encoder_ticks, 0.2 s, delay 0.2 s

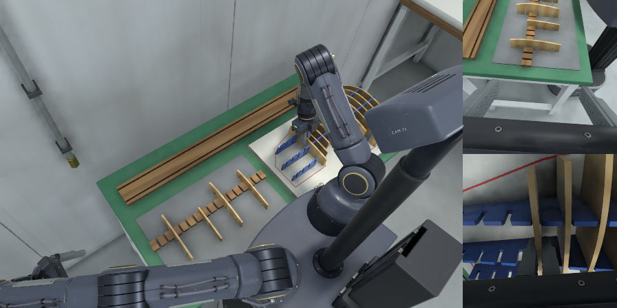R joints -7 53 -52 107 25 41 -44, 337 -378 51, -26 4 -97, -11 -99 -1, 5. L joints 55 49 8 48 10 109 -142, 395 510 211, -9 -76 -64, -99 11 0, 110. Torso joints 507. Base. Camera -22 465 1191, 37 -42 -83, -69 -72 5
1965,2649,1451,3268,2337,2513,1551,5,2669,2604,2138,2593,2163,3289,431,110,507,0,0,2048

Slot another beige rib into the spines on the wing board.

1977,2660,1461,3265,2343,2503,1549,0,2669,2604,2138,2593,2163,3289,431,110,507,0,0,2048
